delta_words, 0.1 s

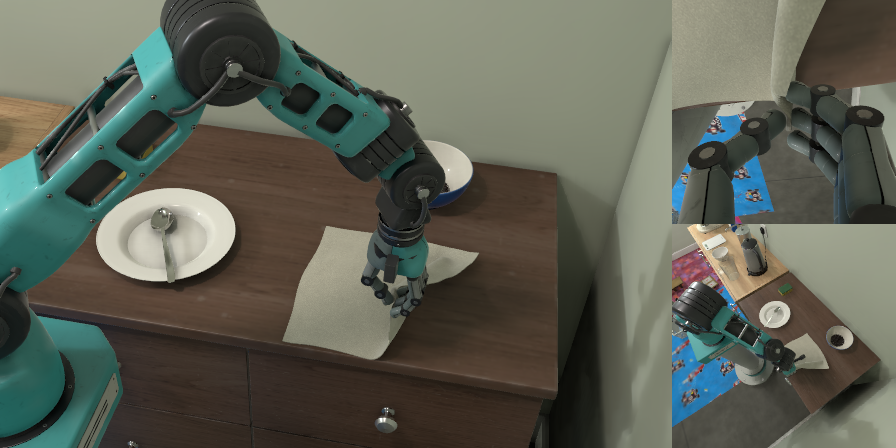R 104 865 816, 0 100 1, 96 1 -27, 1, tips 0 -6 119, 19 8 122, 0 9 122, -19 8 121. Camera 962, 2 67 75, 100 -3 0

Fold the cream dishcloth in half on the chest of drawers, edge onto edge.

R left 25 up 10 away 10 ccw 9 close 1t500502499i500499499m500497499r500499500
